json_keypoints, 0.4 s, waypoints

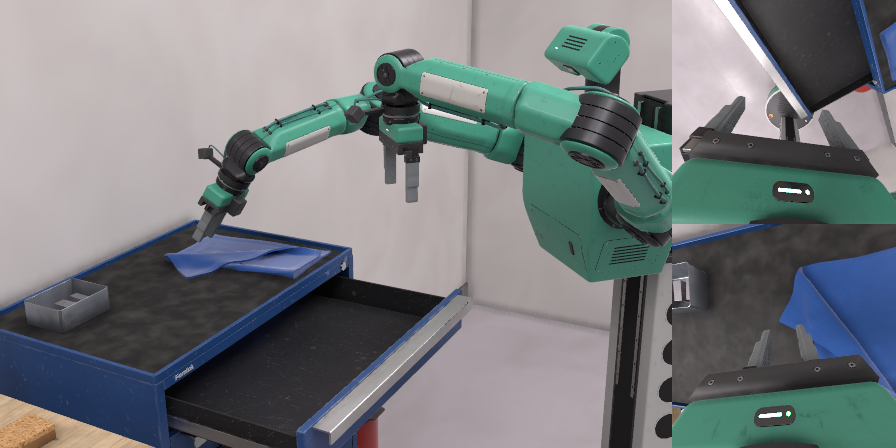R 880 -155 1061, 46 -22 -86, -60 -79 -13, 36. L 552 172 1225, 0 0 -100, 0 -100 0, 110. Camera 1049 1663 1702, -23 -92 -33, -97 25 -3
{"right": {"points": [824.4, -129.0, 1164.5, 896.8, -132.7, 1064.8, 862.9, -177.0, 1057.7]}, "left": {"points": [552.1, 172.2, 1345.2, 551.9, 107.2, 1225.2, 552.0, 237.2, 1225.2]}}

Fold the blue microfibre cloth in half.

{"right": {"points": [860.0, -117.2, 1142.1, 936.5, -121.3, 1045.5, 913.1, -172.4, 1045.5]}, "left": {"points": [552.0, 172.4, 1345.2, 551.9, 107.4, 1225.2, 551.9, 237.4, 1225.2]}}
